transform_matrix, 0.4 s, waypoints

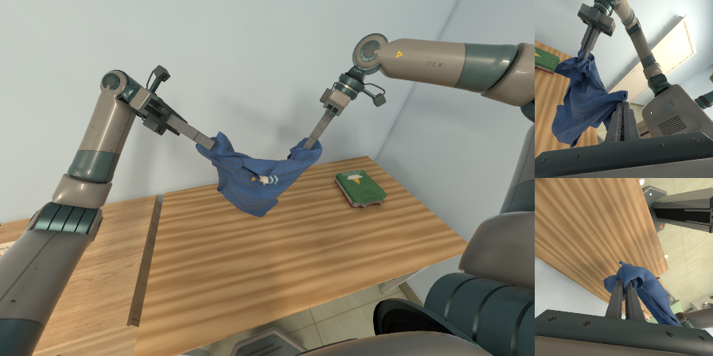R 552 -290 477, 2 46 -89, -71 63 31, 7. L 519 -4 553, -65 -68 -34, -62 22 75, 3. Base. Head -17 43. Camera 136 -26 785, 69 -22 -69, -30 -95 0
right matrix: -0.701 -0.713 0.018 0.552 -0.627 0.628 0.461 -0.290 -0.340 0.312 -0.887 0.477; gripper: 0.007
left matrix: 0.438 -0.618 -0.653 0.519 -0.700 0.222 -0.679 -0.004 0.565 0.754 -0.336 0.553; gripper: 0.003
base: 0.000 0.000 0.000
head: -0.301 0.751

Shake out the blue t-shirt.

right matrix: -0.562 -0.826 0.043 0.542 -0.650 0.473 0.595 -0.287 -0.512 0.307 -0.802 0.439; gripper: 0.047
left matrix: 0.237 -0.830 -0.506 0.524 -0.787 0.142 -0.601 -0.003 0.570 0.540 -0.619 0.592; gripper: 0.000
